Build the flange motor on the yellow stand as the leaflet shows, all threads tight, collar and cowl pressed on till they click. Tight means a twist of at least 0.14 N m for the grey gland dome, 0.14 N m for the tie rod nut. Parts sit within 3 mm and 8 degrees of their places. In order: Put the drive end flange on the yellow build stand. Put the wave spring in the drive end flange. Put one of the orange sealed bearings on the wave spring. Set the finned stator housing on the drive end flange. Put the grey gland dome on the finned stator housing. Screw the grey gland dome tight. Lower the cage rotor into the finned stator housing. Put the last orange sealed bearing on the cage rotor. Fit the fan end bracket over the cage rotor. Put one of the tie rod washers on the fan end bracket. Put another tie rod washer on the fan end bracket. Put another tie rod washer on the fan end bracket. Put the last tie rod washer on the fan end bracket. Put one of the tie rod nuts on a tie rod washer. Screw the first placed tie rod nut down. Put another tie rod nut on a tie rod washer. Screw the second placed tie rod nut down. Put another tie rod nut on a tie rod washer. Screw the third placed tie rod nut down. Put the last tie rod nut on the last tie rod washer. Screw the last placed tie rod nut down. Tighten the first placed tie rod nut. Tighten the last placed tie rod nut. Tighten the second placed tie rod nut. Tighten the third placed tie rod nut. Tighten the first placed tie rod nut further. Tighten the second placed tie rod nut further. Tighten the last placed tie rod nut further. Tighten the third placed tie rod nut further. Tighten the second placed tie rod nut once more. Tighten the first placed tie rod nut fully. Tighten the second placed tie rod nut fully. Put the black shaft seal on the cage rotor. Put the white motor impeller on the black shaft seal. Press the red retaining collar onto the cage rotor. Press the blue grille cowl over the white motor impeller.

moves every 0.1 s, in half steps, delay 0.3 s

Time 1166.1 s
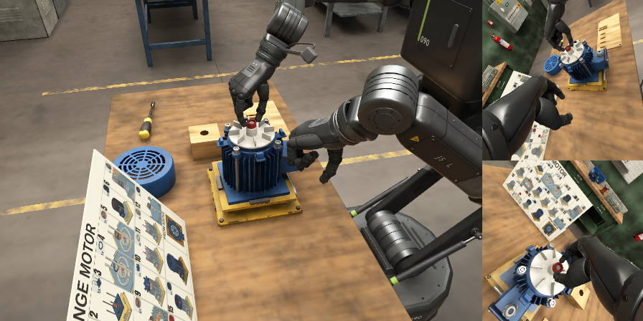C539 R504616428504600500417503445014t515525625i515564625m507545563r489543556l478542551e541566519 L532606374497600502572503431022t515479624i515428626m506457574r490460566l479461559e612600347

Rt500499500i500503500m500500506r501498506l501499505
Rt500501500m500500506r500500504
Rr500501503l500500503
R501494502m499499503r500500502l500500502
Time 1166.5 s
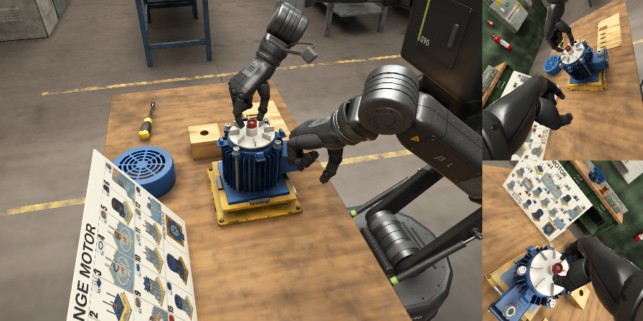C539 R504616428504600500417503445023t515520624i515571625m507544568r490540560l478540554e541566519 L532606374497600502572503431022t515479624i515428626m506457574r490460566l479461559e612600347

R502482503r500500502l500500502
R502468503r500500502
R503464505
R502466503l501499501
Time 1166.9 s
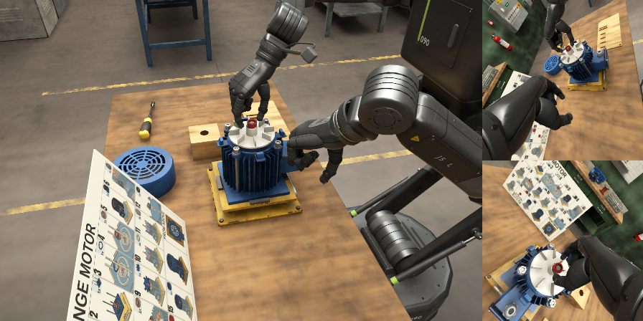C539 R504616428504600500417503445022t515521624i515572625m507544573r490541564l478540558e541565519 L532606374497600502572503431022t515479624i515428626m506457574r490460566l479461559e612600347

R502478503
hold
hold
R498498504t500499500i500501500 L499496505502498499500
